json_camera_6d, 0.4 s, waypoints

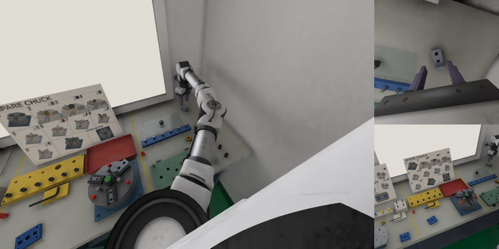R -19 -156 838, 0 66 75, 60 -60 53, 50. Base. Head -26 49. Camera 1454, 0 -66 -75
{"arm": {"position": [-0.019, -0.156, 0.838], "rotation": [-0.800, -0.447, 0.401, 0.601, -0.598, 0.531], "gripper": 0.050}, "base": [0.000, 0.000, 0.000], "head": [-0.450, 0.849]}

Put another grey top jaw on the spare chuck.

{"arm": {"position": [-0.016, -0.119, 0.882], "rotation": [-0.799, -0.451, 0.397, 0.601, -0.602, 0.526], "gripper": 0.046}, "base": [0.000, 0.000, -0.001], "head": [-0.450, 0.849]}
